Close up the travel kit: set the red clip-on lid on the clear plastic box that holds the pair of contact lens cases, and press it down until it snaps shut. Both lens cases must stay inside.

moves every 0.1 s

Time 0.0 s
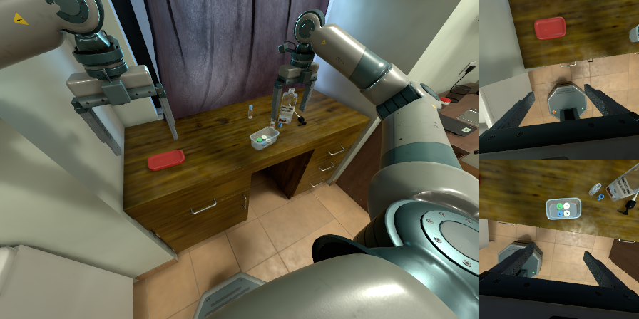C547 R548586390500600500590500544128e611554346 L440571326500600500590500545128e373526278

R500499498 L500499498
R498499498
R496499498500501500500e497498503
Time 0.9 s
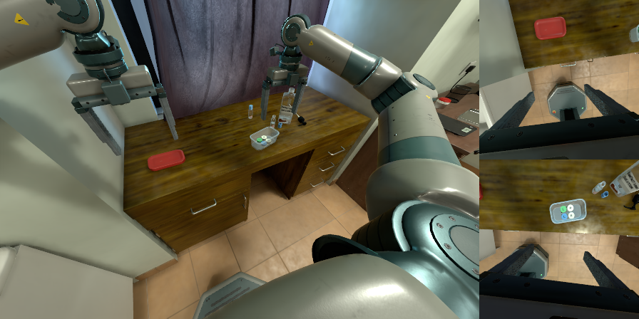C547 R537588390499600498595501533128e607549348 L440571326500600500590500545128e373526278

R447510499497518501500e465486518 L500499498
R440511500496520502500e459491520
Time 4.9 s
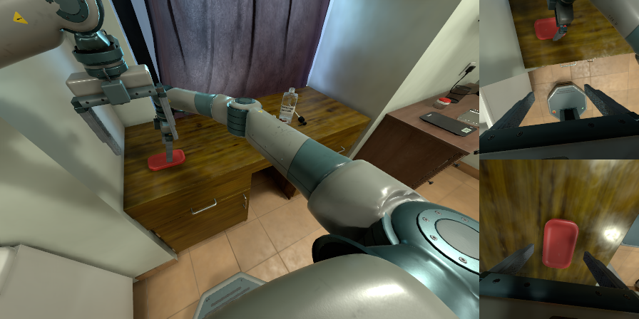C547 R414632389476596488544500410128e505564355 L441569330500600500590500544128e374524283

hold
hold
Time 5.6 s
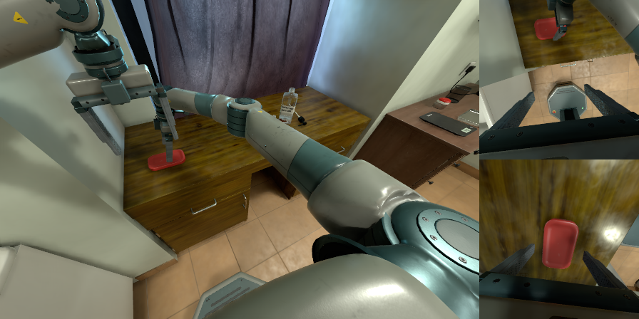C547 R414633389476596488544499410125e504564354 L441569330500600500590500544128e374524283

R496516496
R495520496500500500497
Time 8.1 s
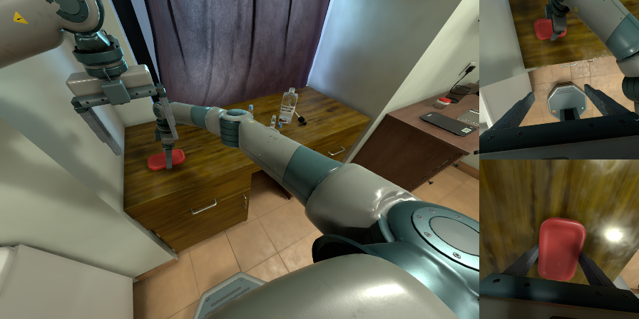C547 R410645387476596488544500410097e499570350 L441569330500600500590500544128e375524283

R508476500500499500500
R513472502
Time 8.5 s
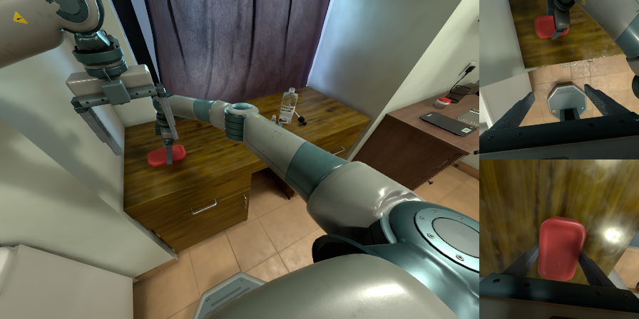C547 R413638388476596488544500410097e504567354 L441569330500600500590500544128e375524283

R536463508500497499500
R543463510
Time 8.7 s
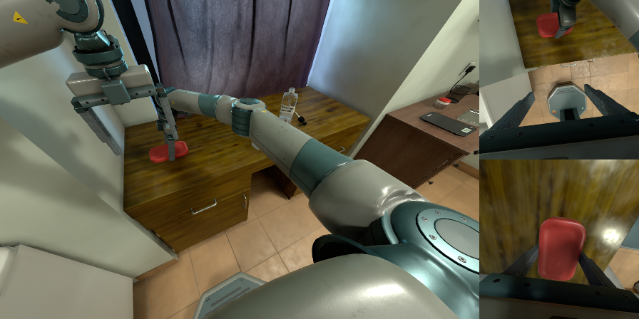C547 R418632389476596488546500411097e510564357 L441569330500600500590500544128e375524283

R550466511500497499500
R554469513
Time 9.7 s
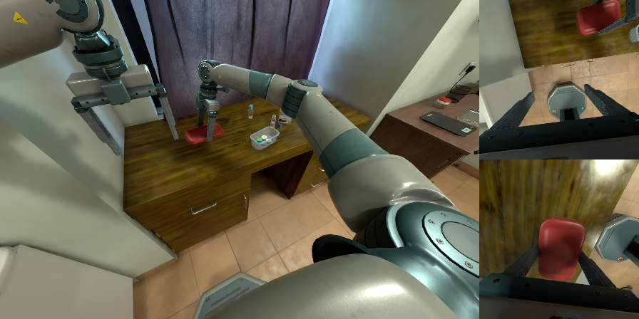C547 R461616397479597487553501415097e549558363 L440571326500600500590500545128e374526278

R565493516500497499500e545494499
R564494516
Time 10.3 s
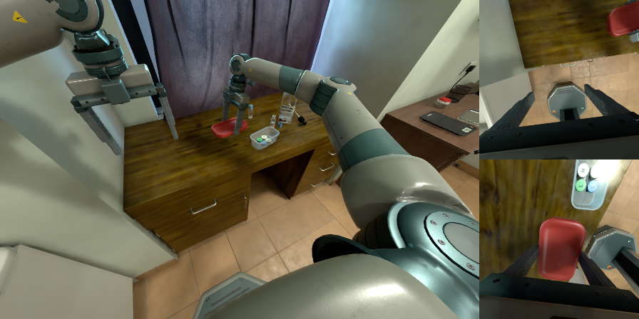C547 R490614406481597487556500417097e570555362 L440571326500600500590500545128e374525278

R564505516
R564508516501497499500
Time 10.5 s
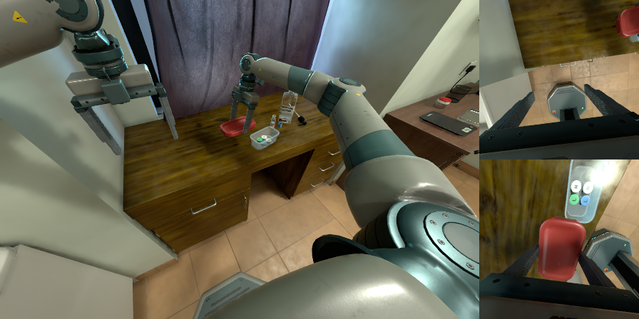C547 R500615408481597486558500418097e576556361 L440571326500600500590500545128e374525278

R562509516501497499500
R559511515
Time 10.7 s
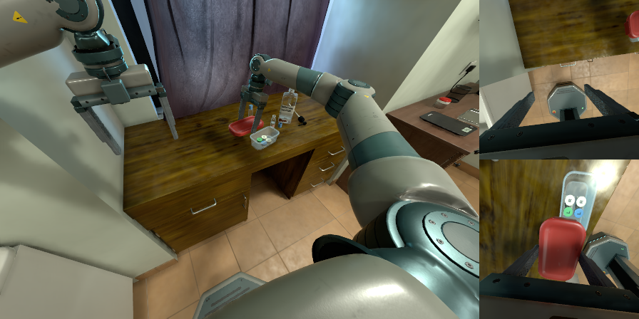C547 R510617411482597487559500419097e582557359 L440571326500600500590500545128e374525278

R553513514501498499500
R548515513501498499500
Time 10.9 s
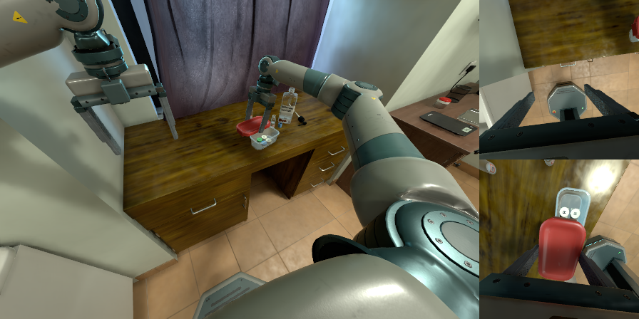C547 R518619414482597486560500420097e586557358 L440571326500600500590500545128e373525278

R540516511501498499500
R533516510
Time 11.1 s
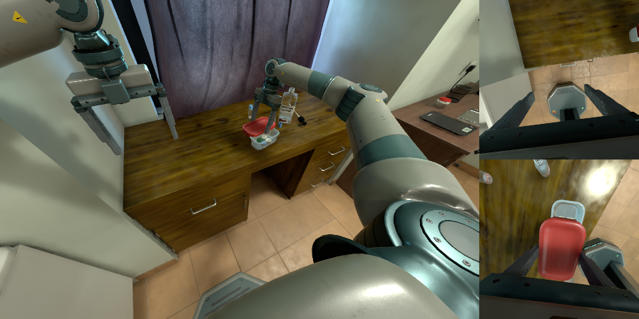C547 R525621416482598487561500421097e589559357 L440571326500600500590500545128e373525278

R525516507500499499500
R519515506500499499500
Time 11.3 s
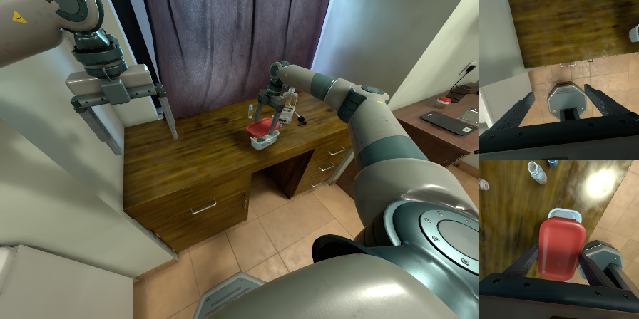C547 R530624417483598487561500421097e590560356 L440571326500600500590500545128e373525278

R513512504
R508508502
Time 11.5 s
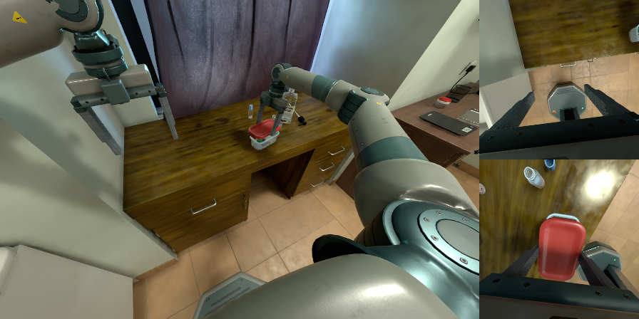C547 R532626418483598486562500421097e591561356 L440571326500600500590500545128e373525278

R504504500
R502501499
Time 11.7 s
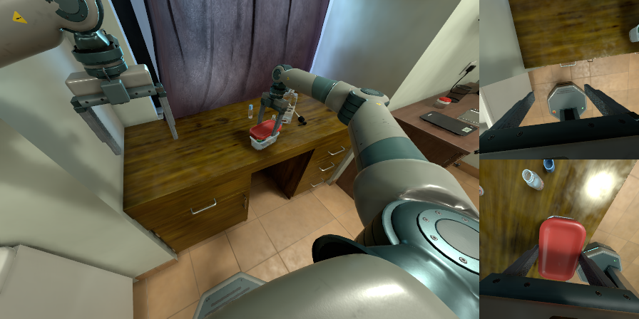C547 R533628419483598486562500421097e591561356 L440571326500600500590500545128e373525278

hold
hold
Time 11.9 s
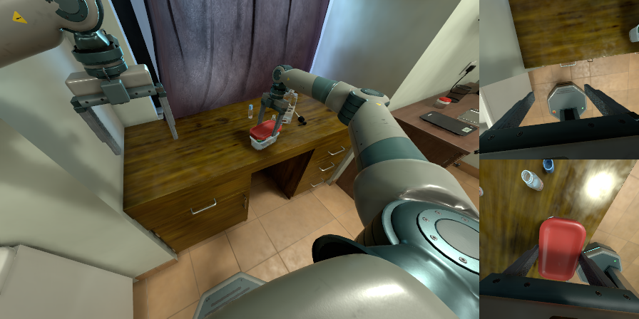C547 R533628419483598486562500421097e591561356 L440571326500600500590500545128e373526278

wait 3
R498498498
R497498498
hold
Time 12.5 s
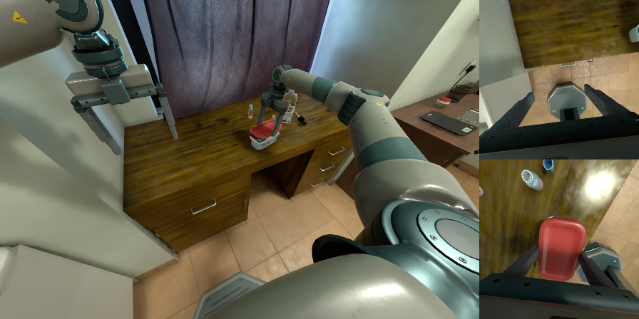C547 R533628419483598486562500421097e591561356 L440571326500600500590500545128e373525278

hold
hold
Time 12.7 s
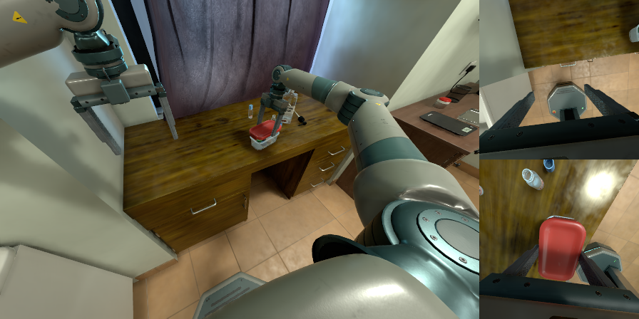C547 R533628419483598486562500421097e591561356 L440571326500600500590500545128e373525278

hold
R500499499
R500501499
R500503500
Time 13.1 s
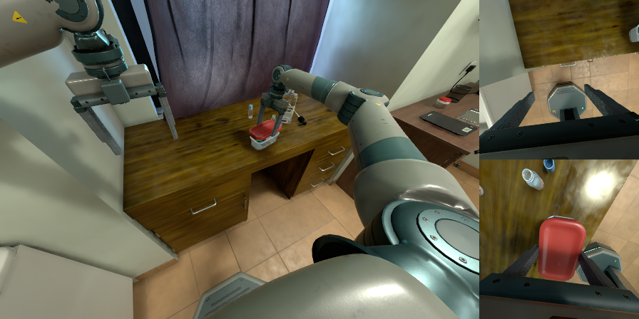C547 R533628419483598486562500421097e591561356 L440571326500600500590500545128e373525278

R500506500
R500508500
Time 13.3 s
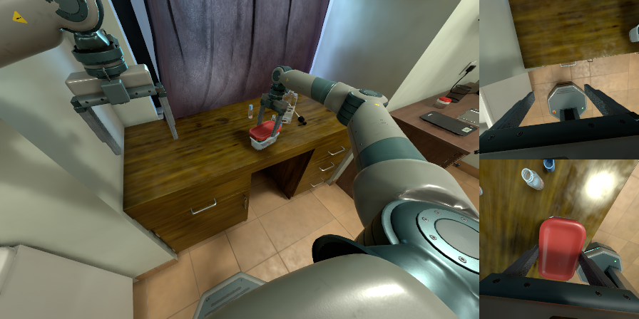C547 R533629419483598486562500421097e590562356 L440571326500600500590500545128e373525278

R501510500501500500500
R501510500
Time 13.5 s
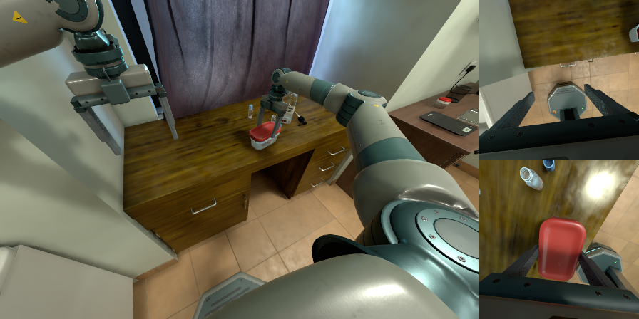C547 R533631419483598487562500421097e590562356 L440571326500600500590500545128e373525278

R500509500
R500506500
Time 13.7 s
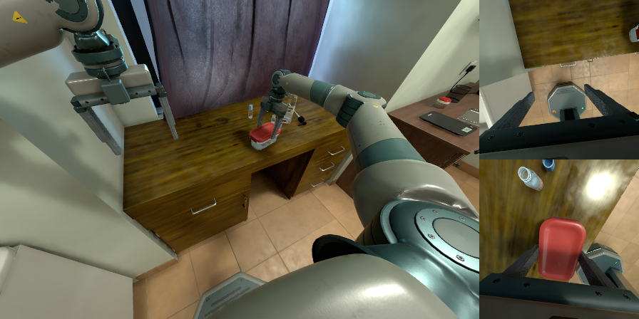C547 R533633419483598487562500421097e590563356 L440571326500600500590500545128e373525278

R499504499
hold
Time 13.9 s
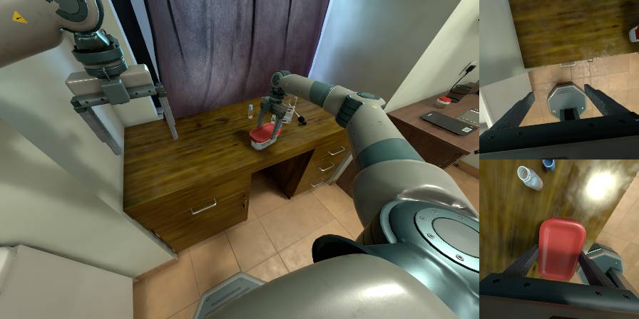C547 R533633420483598487562500421097e590564356 L440571326500600500590500545128e373525278

hold
R500499499
hold
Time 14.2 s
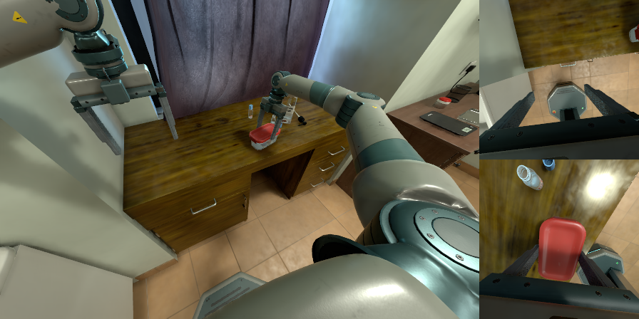C547 R533634419483598487562500421097e590564356 L440571326500600500590500545128e373525278

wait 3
R500499498
R500500498
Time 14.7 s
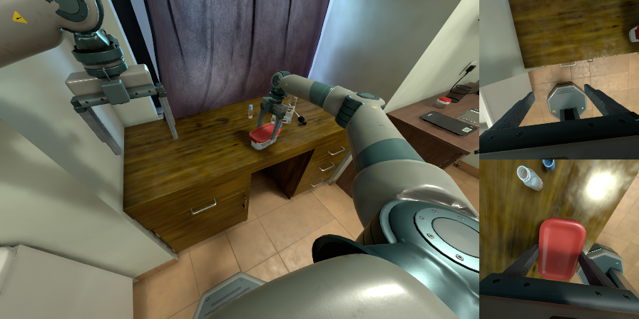C547 R533634420483598487562500421097e590564356 L440571326500600500590500545128e373525278

R500501498
R500502498
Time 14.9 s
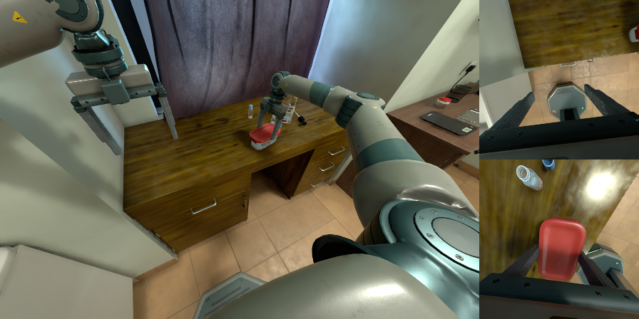C547 R533634420483598487562500421097e590564356 L440571326500600500590500545128e373525278

R500503498
R500505498
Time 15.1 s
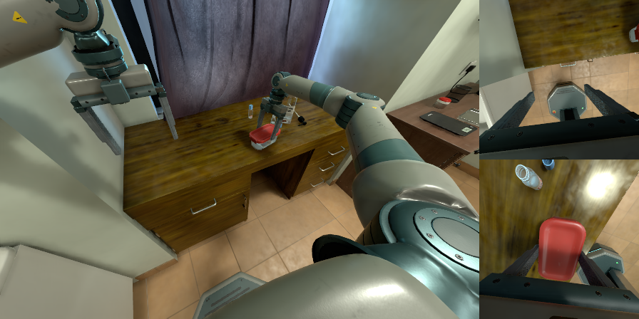C547 R533634419483598487562500421097e590564356 L440571326500600500590500545128e373525278

R500506499
R500507499
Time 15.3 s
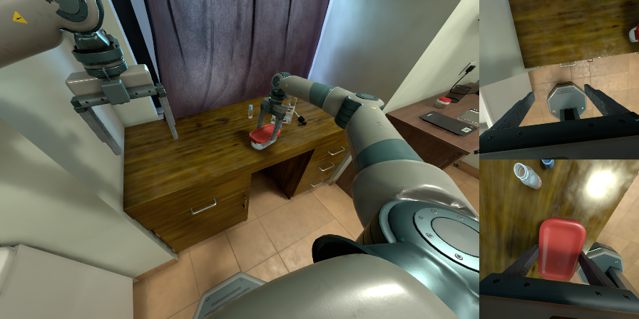C547 R533635419482597486562500421097e590565356 L440571326500600500590500545128e373526278

R500508500
R499506499
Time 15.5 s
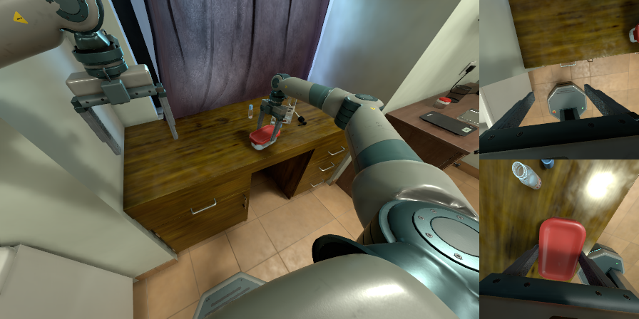C547 R533636420483598487562500421097e590565356 L440571326500600500590500545128e373526278

R500504499
hold
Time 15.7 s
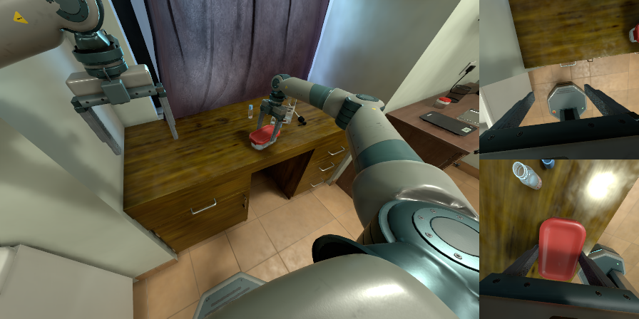C547 R533636420483598488562501421097e590565356 L440571326500600500590500545128e373526278

R500505499
hold
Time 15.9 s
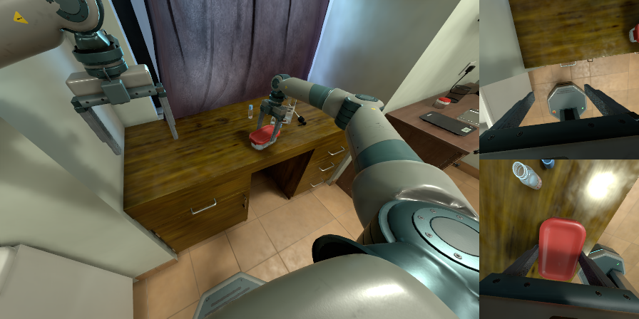C547 R533636420483598487562501421097e590565356 L440571326500600500590500545128e373526278

hold
R500505499500500500500
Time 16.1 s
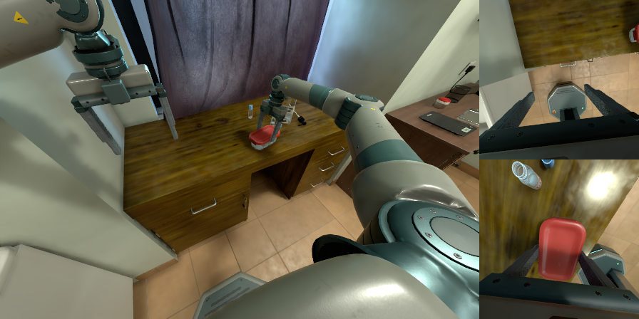C547 R533637420483598487562501421097e590565356 L440571326500600500590500545128e374526279

hold
R500506499
R499508499
R499509500
R499510500
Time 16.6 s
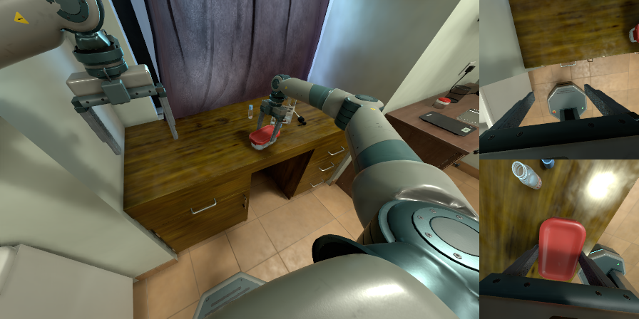C547 R533637420483598487562501421097e590566357 L440571327500600500590500545128e374526279

R499512500
R499513500
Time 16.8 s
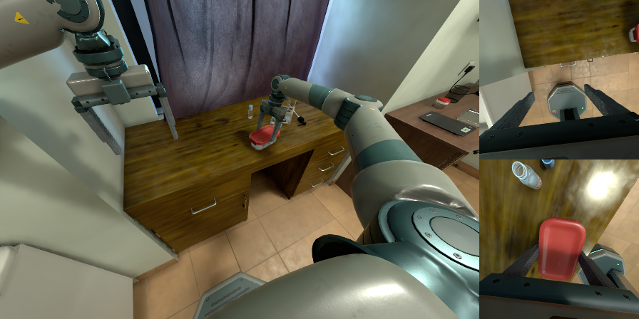C546 R535636423483598488561501421097e592565359 L441570330500600500590500544128e375525283

R499514500
R499515499
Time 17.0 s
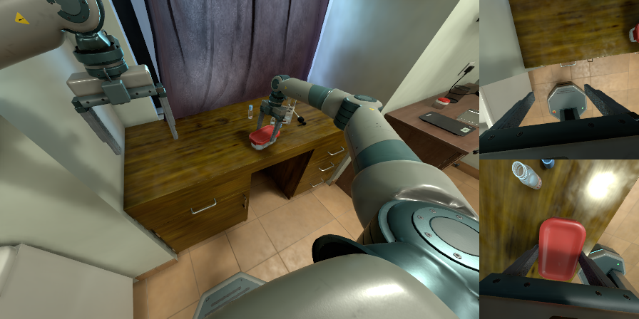C547 R531636424483598488562501421097e587565360 L437570331500600500590500544128e371525283

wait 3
R499514499
R499513499
R499511499
R499509499
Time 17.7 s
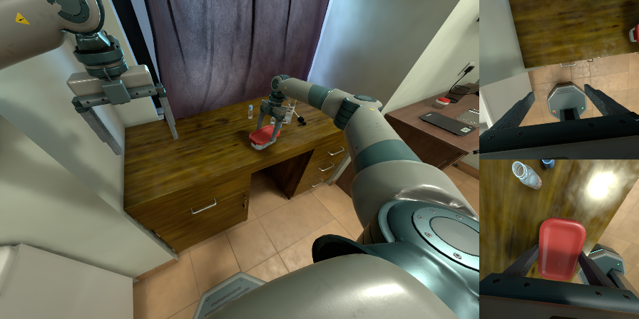C547 R531636424483598488562501421097e587565360 L437570331500600500590500544128e371525283

R499506499
R499503500
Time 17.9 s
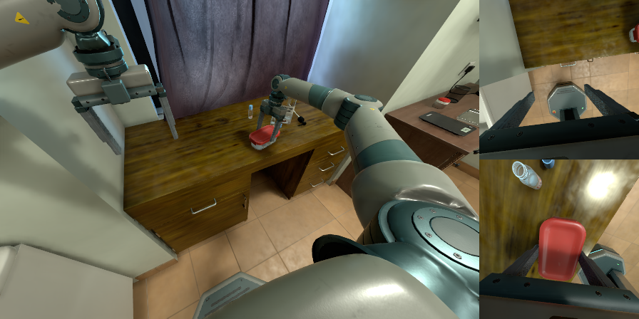C546 R535636423483598488561501421097e592565359 L441570330500600500590500544128e375525283

R499500499
R499497499
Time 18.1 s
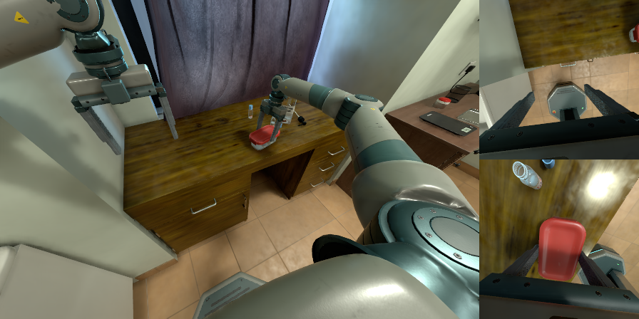C547 R533636420483598487562501421097e590565356 L440571327500600500590500545128e373526279

R500495499
R500493498
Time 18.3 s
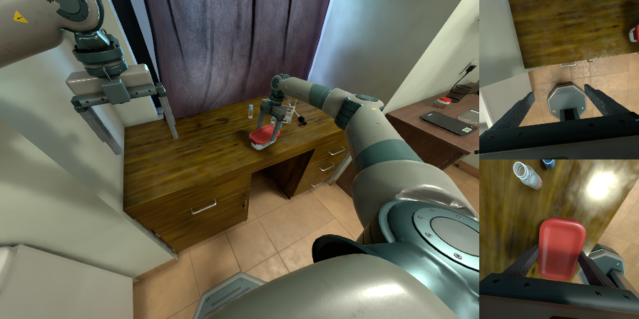C547 R533636420483598487562500421097e590565356 L440571326500600500590500545128e374525278

R500492498
R500492498
